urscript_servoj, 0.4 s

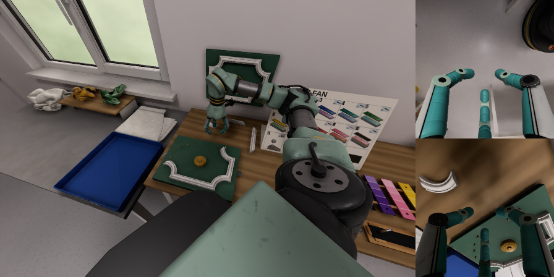R joints 67 66 -63 106 -138 121 30, 445 -391 75, 0 1 -100, -83 55 1, 47, tips 0 -32 146, 27 16 147, -27 16 147. L joints 90 61 -93 76 -122 104 -141, 524 482 72, 0 0 -100, -54 -84 0, 45, tips 0 30 147, 26 -15 146, -26 -15 146. Torso joints 306. Base. Head -39 47. Camera 87 -50 541, 53 -43 -73, -63 -78 0
servoj([1.1762, 1.1477, -1.1009, 1.8547, -2.4169, 2.1205, 0.5184]) # right
rq_move(170) # right
set_thumb([0.000, -0.032, 0.146]) # right
set_index([0.027, 0.016, 0.147]) # right
set_middle([-0.027, 0.016, 0.147]) # right
servoj([1.5641, 1.0656, -1.6299, 1.3178, -2.1278, 1.8146, -2.4531]) # left
rq_move(175) # left
set_thumb([0.000, 0.030, 0.147]) # left
set_index([0.026, -0.015, 0.146]) # left
set_middle([-0.026, -0.015, 0.146]) # left
set_torso([0.306])
set_base([0.000, 0.000, 0.0000])
set_head([-0.6841, 0.8211])

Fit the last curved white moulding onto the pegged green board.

servoj([1.2323, 0.9776, -1.0760, 1.4333, -2.5453, 2.1690, 0.8460]) # right
rq_move(161) # right
set_thumb([0.000, -0.034, 0.146]) # right
set_index([0.029, 0.017, 0.147]) # right
set_middle([-0.029, 0.017, 0.147]) # right
rq_move(174) # left
set_thumb([0.000, 0.031, 0.146]) # left
set_middle([-0.027, -0.015, 0.146]) # left
set_base([0.000, 0.000, 0.0001])
